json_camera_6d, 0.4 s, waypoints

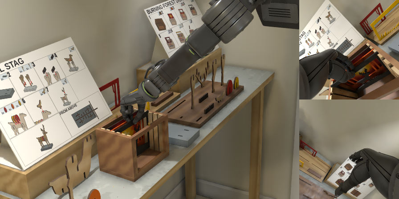R 121 -466 1773, 5 92 38, -82 -17 54, 81, tips 13 -10 103, 18 89 104, 3 89 105, -11 90 102, -24 88 86. L -53 62 1481, -9 90 43, 86 29 -43, 3, tips 13 -31 104, 20 -45 105, 5 -47 105, -8 -36 47, -18 -35 42. Base. Camera 763, -5 -92 -38
{"right": {"position": [0.121, -0.466, 1.773], "rotation": [-0.566, 0.340, -0.751, -0.822, -0.173, 0.542], "gripper": 0.081, "thumb": [0.013, -0.010, 0.103], "index": [0.018, 0.089, 0.104], "middle": [0.003, 0.089, 0.105], "ring": [-0.011, 0.090, 0.102], "little": [-0.024, 0.088, 0.086]}, "left": {"position": [-0.053, 0.062, 1.481], "rotation": [0.506, -0.332, 0.796, 0.858, 0.288, -0.425], "gripper": 0.003, "thumb": [0.013, -0.031, 0.104], "index": [0.020, -0.045, 0.105], "middle": [0.005, -0.047, 0.105], "ring": [-0.008, -0.036, 0.047], "little": [-0.018, -0.035, 0.042]}, "base": [0.000, 0.000, 0.000]}

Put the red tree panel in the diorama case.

{"right": {"position": [0.121, -0.466, 1.773], "rotation": [-0.567, 0.339, -0.751, -0.822, -0.173, 0.542], "gripper": 0.081, "thumb": [0.013, -0.010, 0.103], "index": [0.018, 0.089, 0.104], "middle": [0.003, 0.089, 0.105], "ring": [-0.011, 0.090, 0.102], "little": [-0.024, 0.088, 0.086]}, "left": {"position": [-0.052, 0.056, 1.478], "rotation": [0.506, -0.332, 0.796, 0.858, 0.288, -0.425], "gripper": 0.003, "thumb": [0.013, -0.031, 0.103], "index": [0.020, -0.045, 0.105], "middle": [0.005, -0.048, 0.105], "ring": [-0.008, -0.037, 0.047], "little": [-0.018, -0.035, 0.043]}, "base": [0.000, 0.000, 0.000]}
